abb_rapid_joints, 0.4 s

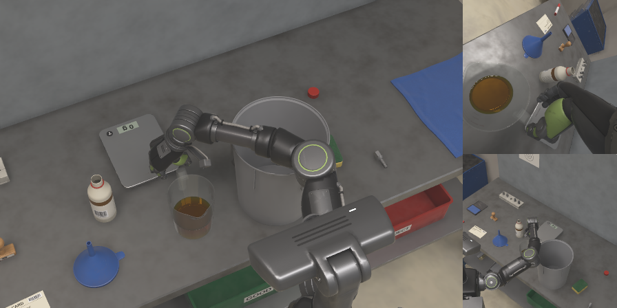R joints 131 68 41 74 -75 -63 -41, 517 -422 171, -14 -42 -90, 78 50 -36, 48, tips 16 18 113, 25 82 114, 6 82 114, -11 83 111, -28 84 97. Torso joints 835. Camera 42 505 1637, 20 -56 -81, -94 -33 0
MoveAbsJ [131.2,68.0,40.8,74.4,-75.1,-63.4,-40.8], vmax, fine, tool0;
g_MoveTo 48.4;
Set_thumb [16.3,17.6,113.0];
Set_index [25.1,82.3,113.5];
Set_middle [6.4,82.2,114.2];
Set_ring [-11.4,82.9,111.4];
Set_little [-28.5,83.7,97.0];
Set_torso [835.5];

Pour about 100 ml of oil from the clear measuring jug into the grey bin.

MoveAbsJ [128.9,69.5,39.6,73.5,-74.7,-60.3,-43.3], vmax, fine, tool0;
g_MoveTo 48.5;
Set_thumb [16.4,17.6,113.0];
Set_index [25.0,82.4,113.5];
Set_middle [6.4,81.6,114.4];
Set_ring [-11.4,82.4,111.3];
Set_little [-28.3,83.8,97.0];
